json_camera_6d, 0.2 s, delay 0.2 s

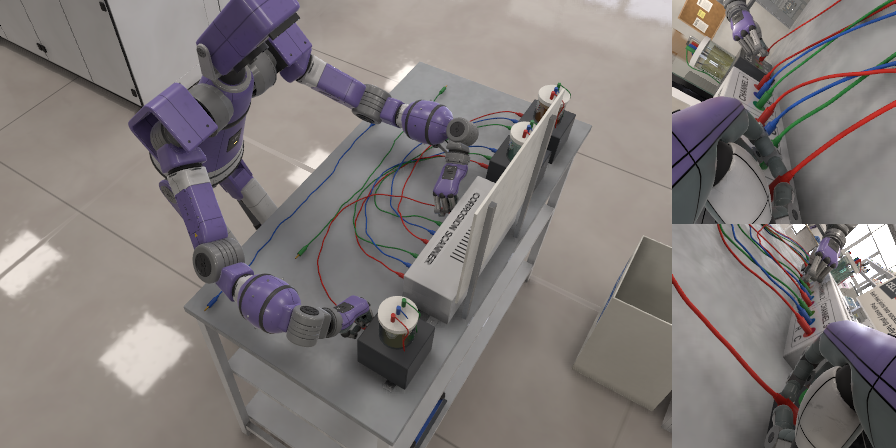R 65 245 1464, 43 60 67, 54 -77 34, 0, tips 19 36 106, 19 57 107, 6 45 63, -10 43 56. L 301 -28 1674, 19 84 50, 55 -51 66, 0, tips 18 -36 106, 19 -57 108, 7 -45 63, -10 -43 55. Base. Camera 1331, -3 -63 -78
{"right": {"position": [0.065, 0.245, 1.464], "rotation": [-0.723, -0.218, 0.656, 0.540, -0.770, 0.339], "gripper": 0.000, "thumb": [0.019, 0.036, 0.106], "index": [0.019, 0.057, 0.107], "middle": [0.006, 0.045, 0.063], "ring": [-0.010, 0.043, 0.056]}, "left": {"position": [0.301, -0.028, 1.674], "rotation": [-0.813, -0.155, 0.562, 0.552, -0.514, 0.657], "gripper": 0.000, "thumb": [0.018, -0.036, 0.106], "index": [0.019, -0.057, 0.108], "middle": [0.007, -0.045, 0.063], "ring": [-0.010, -0.043, 0.055]}, "base": [0.000, 0.000, 0.000]}

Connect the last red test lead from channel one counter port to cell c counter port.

{"right": {"position": [0.070, 0.246, 1.458], "rotation": [-0.595, -0.052, 0.802, 0.530, -0.775, 0.343], "gripper": 0.000, "thumb": [0.020, 0.054, 0.097], "index": [0.024, 0.037, 0.090], "middle": [0.006, 0.045, 0.062], "ring": [-0.010, 0.043, 0.056]}, "left": {"position": [0.308, -0.028, 1.670], "rotation": [-0.735, 0.081, 0.673, 0.550, -0.509, 0.662], "gripper": 0.001, "thumb": [0.020, -0.055, 0.096], "index": [0.024, -0.036, 0.090], "middle": [0.007, -0.044, 0.064], "ring": [-0.010, -0.043, 0.056]}, "base": [0.000, 0.000, 0.000]}
